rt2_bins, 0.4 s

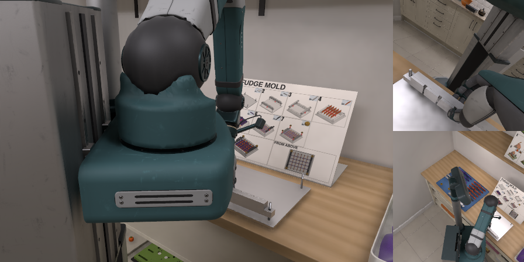R 199 288 900, 25 -5 -97, -64 -76 -12, 15, tips 15 33 124, 23 63 125, 6 63 124. Base. Camera 81 -424 1309, 4 94 -33, 100 -4 0

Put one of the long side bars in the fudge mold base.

0 128 128 119 128 128 128 254 128 128 128 128 128 128 128 128 128 128 128 128
